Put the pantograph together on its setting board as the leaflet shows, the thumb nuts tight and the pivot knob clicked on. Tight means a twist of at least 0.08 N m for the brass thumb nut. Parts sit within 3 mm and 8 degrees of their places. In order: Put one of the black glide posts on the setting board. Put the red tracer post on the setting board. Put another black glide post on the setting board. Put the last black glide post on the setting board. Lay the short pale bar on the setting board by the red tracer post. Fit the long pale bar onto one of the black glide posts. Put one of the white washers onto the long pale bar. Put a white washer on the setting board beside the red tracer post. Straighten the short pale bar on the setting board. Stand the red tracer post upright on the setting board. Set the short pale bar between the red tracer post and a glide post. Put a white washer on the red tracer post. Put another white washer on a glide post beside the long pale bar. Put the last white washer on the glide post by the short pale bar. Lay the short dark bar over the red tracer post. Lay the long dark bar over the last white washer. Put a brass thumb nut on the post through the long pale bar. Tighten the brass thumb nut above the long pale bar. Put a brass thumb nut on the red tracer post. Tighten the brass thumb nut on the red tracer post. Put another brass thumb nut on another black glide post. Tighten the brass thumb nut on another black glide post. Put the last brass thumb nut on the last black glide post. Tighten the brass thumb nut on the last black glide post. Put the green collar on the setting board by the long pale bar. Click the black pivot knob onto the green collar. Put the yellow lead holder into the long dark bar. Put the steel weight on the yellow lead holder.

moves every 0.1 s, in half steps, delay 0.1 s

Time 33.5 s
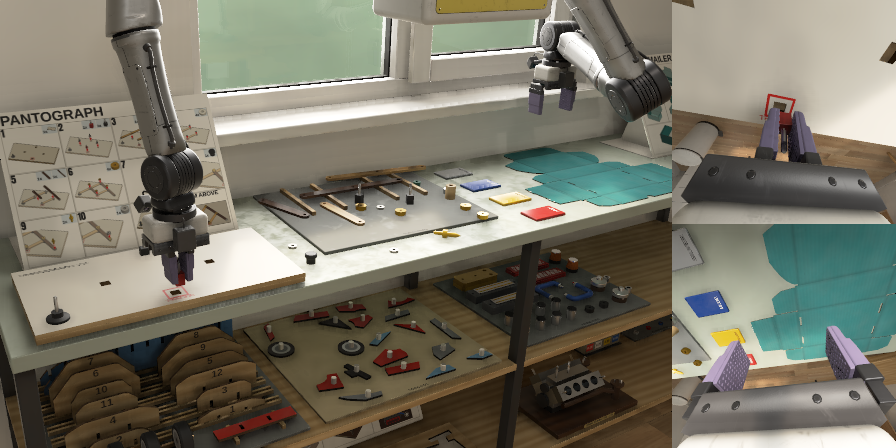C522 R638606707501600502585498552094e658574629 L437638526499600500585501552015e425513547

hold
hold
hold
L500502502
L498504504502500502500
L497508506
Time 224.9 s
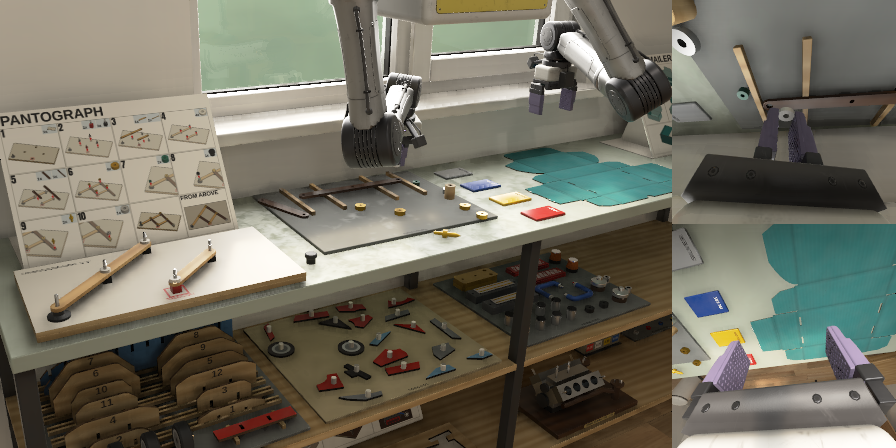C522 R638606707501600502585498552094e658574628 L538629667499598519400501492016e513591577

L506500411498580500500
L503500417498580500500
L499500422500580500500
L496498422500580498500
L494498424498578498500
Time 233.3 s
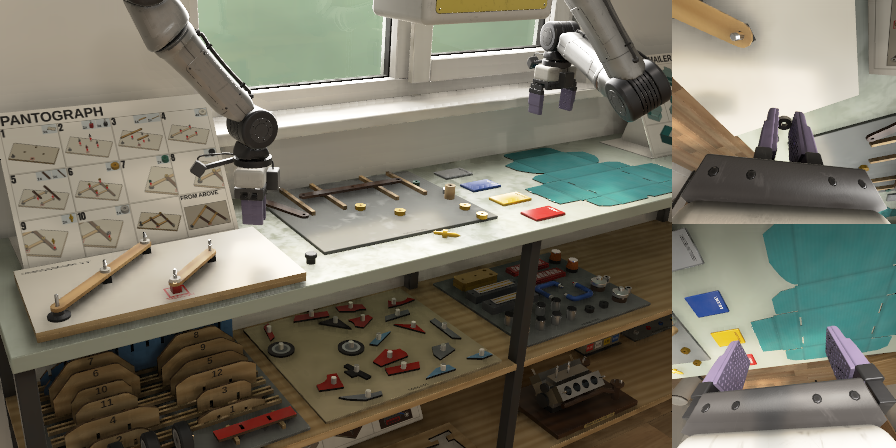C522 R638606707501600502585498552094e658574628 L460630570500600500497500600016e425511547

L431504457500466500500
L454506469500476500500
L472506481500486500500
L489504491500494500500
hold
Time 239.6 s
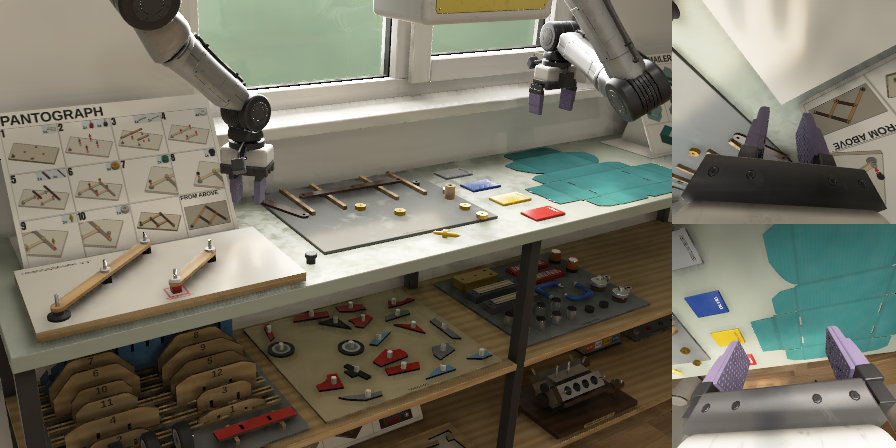C522 R638606707501600502585498552094e658574628 L461628603501600500400501507035e426527553

L535502597500420500500
L533508597500422500500
L532518595500422500500e529590547
L531530585500428500500
L528538573500440500500
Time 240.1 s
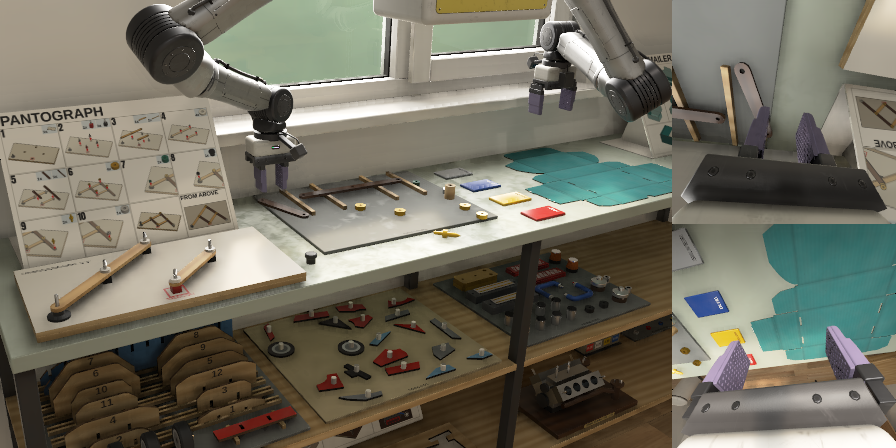C522 R638606707501600502585498552094e658574628 L470632628501600500420501441035e433550563

L520536552500456500500
L514526533500472500500
L506514515500486500500
hold
hold
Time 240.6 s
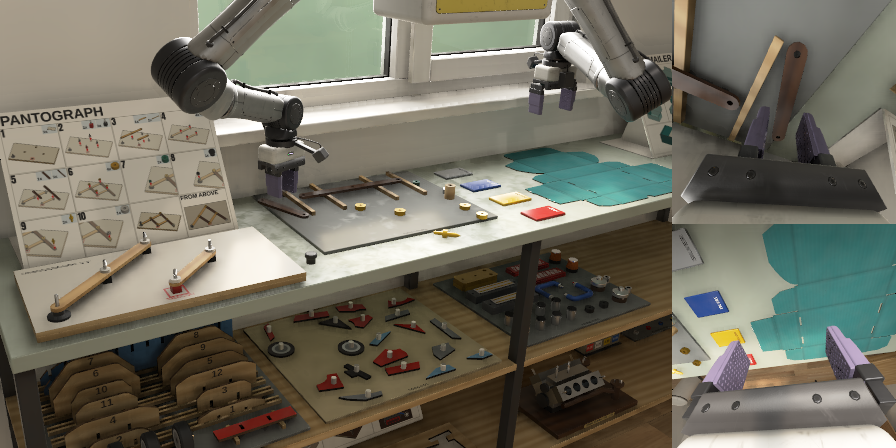C522 R638606707501600502585498552094e658574628 L473638636501600500436501423035e439560568

L500504498502500502500
L502510496
L504520496
L504528498
L504532498
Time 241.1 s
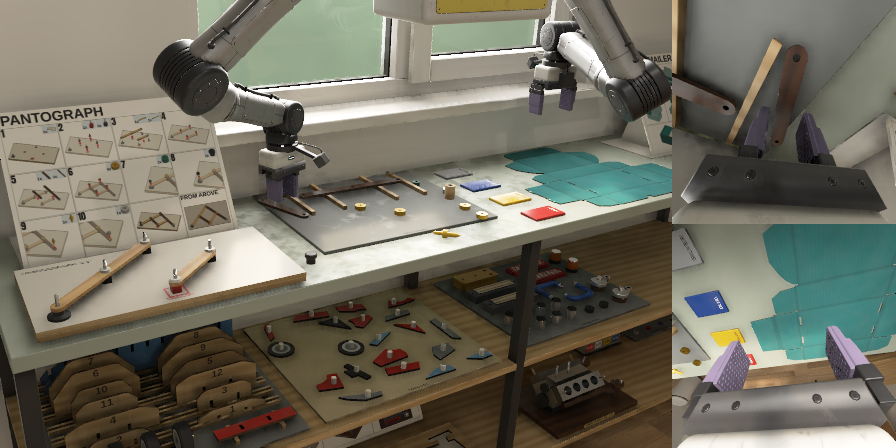C522 R638606706501600502585498552094e658574628 L473642635500600501436501423035e440561568

L502530498
L500520498
L500510500
hold
hold
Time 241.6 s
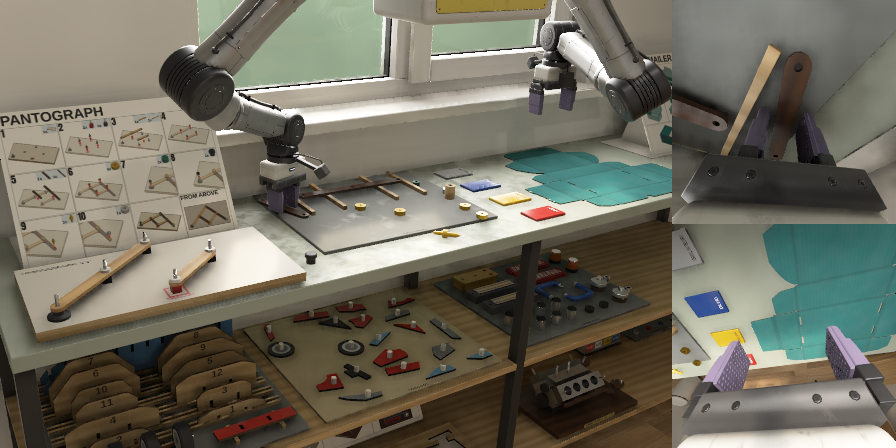C522 R638606707501600502585498552094e658574628 L473646635500600501436501423035e442563568

L500500498500500500465
hold
hold
hold
hold
hold
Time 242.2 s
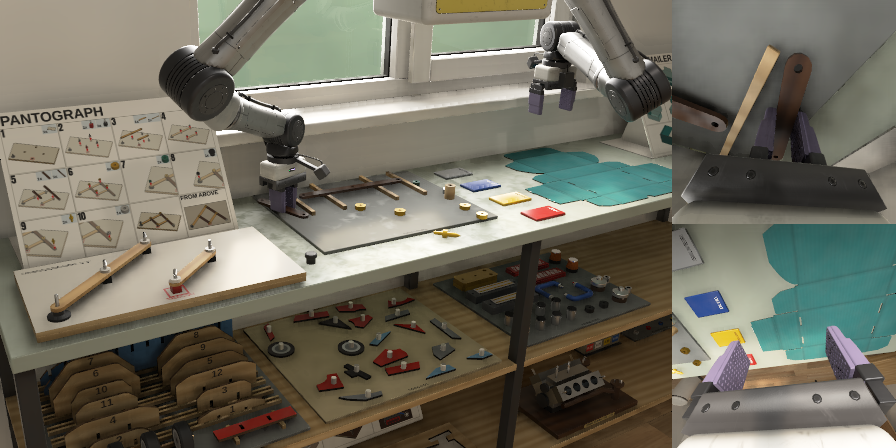C522 R638606707501600502585498552094e658574628 L473646635500600501436501423021e442563568

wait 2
L500498502e506504495
Le522514483
Le537522474
Le547526469
Le551528470
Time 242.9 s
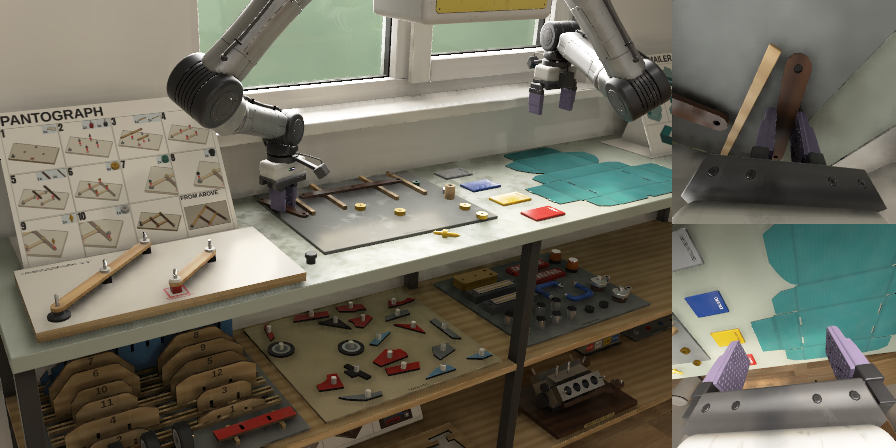C522 R638606707501600502585498552094e658574628 L473646635501600501436501423021e448567563

Le553528472
Le557530474
Le562530475
Le564530479
L500500500e565526483
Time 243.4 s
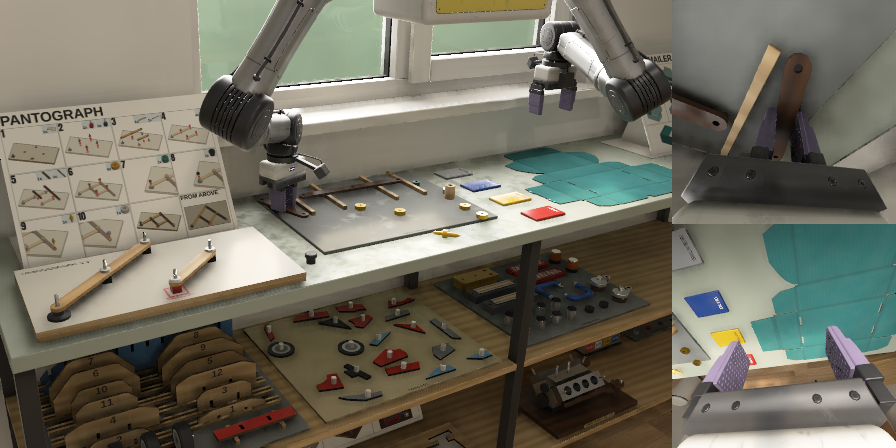C522 R638606706501600502585498552094e658574628 L473646635501600501436501423021e463575557

L498494496500504500500e541512486
L495486490500506500500
L485468477500518502500
L476452462500530500500
L465440441500546500500
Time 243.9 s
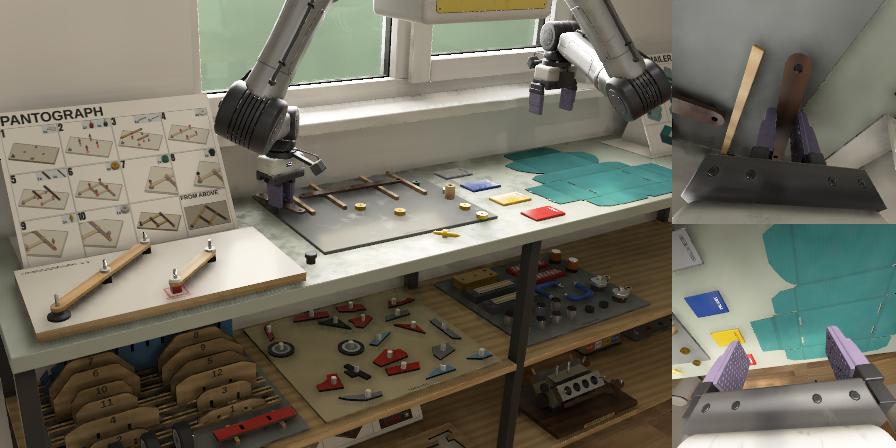C522 R638606707501600502585498552094e658574628 L471640630500600501427501432021e463571551

L456438424500558500500
L450446411498568500500
L447460405498572500500
L449478401500576500500
L449492397500578498500
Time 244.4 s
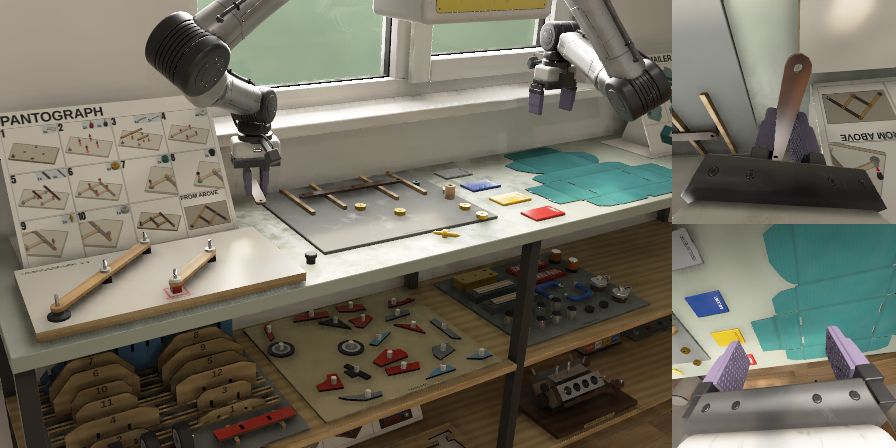C522 R638606707501600502585498552094e658574628 L459628608500600501401500486021e440539539

L444500393500578498500
L440502392500578500500
L442504394500580500500
L444502395500580500500
L447500397500580500500
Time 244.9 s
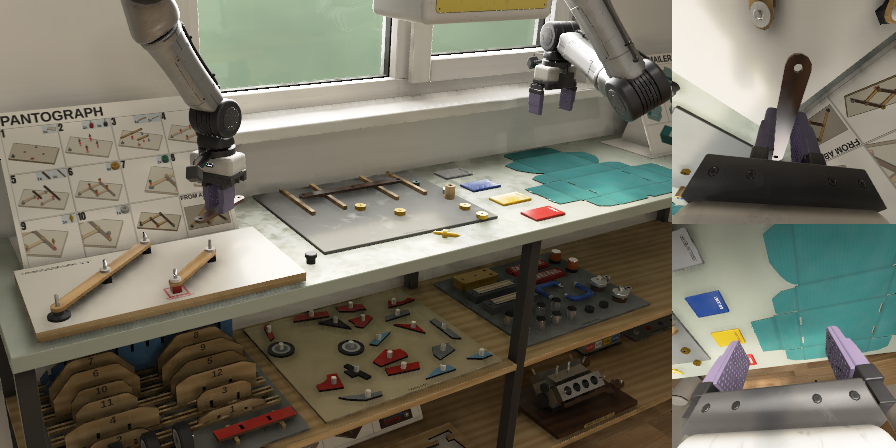C522 R638606706501600502585498552094e658574628 L444628580501600500417501556021e425509546

L449498397500580500500
L449498397498578502500
L451498397498576502500
L458498412500564500500
L468498431500550500500
